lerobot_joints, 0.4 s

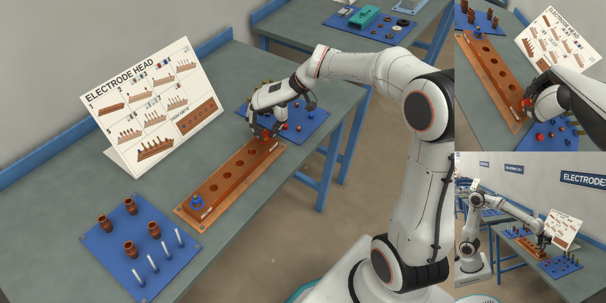R joints 28 7 111 30 59 -105, 579 -118 69, 3 2 -100, 83 56 4, 14, tips 21 49 176, 34 84 178, 8 86 178, -15 61 79, -31 59 72. Torso joints 408. Base. Camera 46 449 826, 54 -41 -73, -66 -75 -7
{"j1.pos": 27.7, "j2.pos": 7.5, "j3.pos": 111.0, "j4.pos": 30.2, "j5.pos": 59.4, "j6.pos": -104.7, "grip.pos": 11, "thumb_x.pos": 20.9, "thumb_y.pos": 49.1, "thumb_z.pos": 176.1, "index_x.pos": 34.1, "index_y.pos": 83.8, "index_z.pos": 177.7, "middle_x.pos": 7.9, "middle_y.pos": 85.9, "middle_z.pos": 177.5, "ring_x.pos": -14.7, "ring_y.pos": 60.5, "ring_z.pos": 79.3, "little_x.pos": -31.3, "little_y.pos": 59.2, "little_z.pos": 72.3, "t1.pos": 407.7, "forward.pos": 0.0, "left.pos": 0.0, "turn_left.pos": 0.0}

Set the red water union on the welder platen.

{"j1.pos": 26.7, "j2.pos": 8.0, "j3.pos": 110.3, "j4.pos": 27.9, "j5.pos": 58.6, "j6.pos": -102.0, "grip.pos": 0, "thumb_x.pos": 23.9, "thumb_y.pos": 74.1, "thumb_z.pos": 167.6, "index_x.pos": 31.0, "index_y.pos": 70.3, "index_z.pos": 172.7, "middle_x.pos": 8.0, "middle_y.pos": 72.9, "middle_z.pos": 172.0, "ring_x.pos": -14.2, "ring_y.pos": 60.3, "ring_z.pos": 79.2, "little_x.pos": -30.6, "little_y.pos": 59.1, "little_z.pos": 72.4, "t1.pos": 407.8, "forward.pos": 0.0, "left.pos": 0.1, "turn_left.pos": 0.0}
